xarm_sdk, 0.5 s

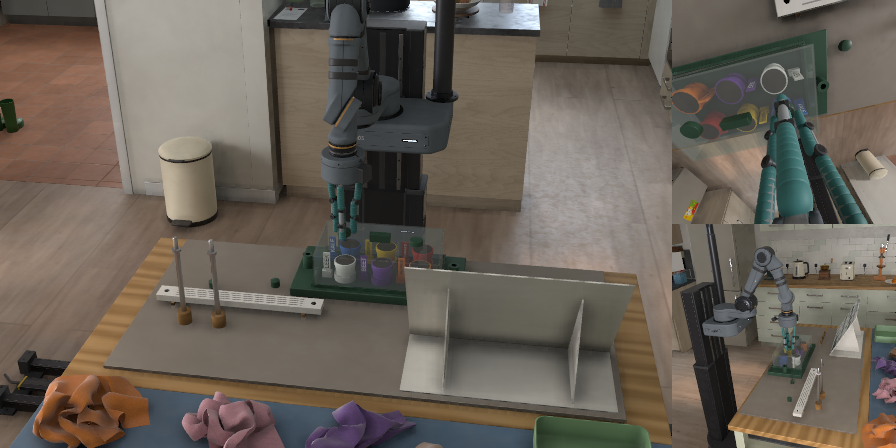R 452 -13 144, 0 0 -100, 51 -86 0, 31. Base. Camera 2206 321 1141, -86 -17 -48, -19 98 -2
arm.set_servo_cartesian([451.6, -12.9, 144.4, 180.0, 0.1, 30.6])
arm.set_gripper_position(203)
base.move(0.0, 0.0, 0.0)

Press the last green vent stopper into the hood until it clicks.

arm.set_servo_cartesian([451.1, -12.8, 139.4, 179.9, 0.1, 30.6])
arm.set_gripper_position(165)
base.move(0.0, -0.2, 0.0)
